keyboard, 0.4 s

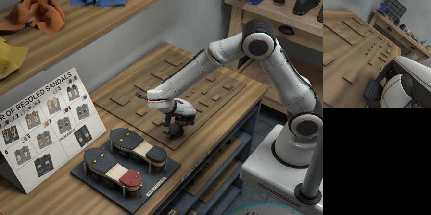R 77 1277 1338, -1 100 -1, 63 1 77, 37, tips 22 25 176, 22 105 177, 9 61 101, -14 57 90, -30 56 82. Base. Camera 2130, 1 66 76, 100 -2 0

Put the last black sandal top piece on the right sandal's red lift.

> a6 r28 s11 x17 thumb 0 2 0 index 0 -1 0 middle 0 1 -6 ring 0 1 -6 little 0 2 -5
